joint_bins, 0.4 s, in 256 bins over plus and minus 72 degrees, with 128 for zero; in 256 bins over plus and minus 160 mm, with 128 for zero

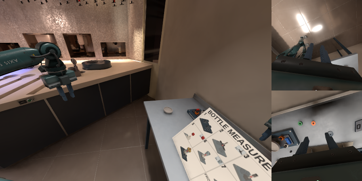R joints 109 76 -121 74 -83 80 -108, 431 -564 171, -1 0 -100, -97 -25 1, 55. L joints 127 66 -113 94 -75 100 93, 441 396 336, -1 0 -100, 93 -38 -1, 24. Torso joints 485. Base. Head 8 30. Camera 119 13 587, 86 12 -50, 14 -99 0

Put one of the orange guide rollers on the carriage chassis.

103 120 126 113 138 104 125 97 128 128 128 128 128 128 128 55 128 128 128 128 128 128
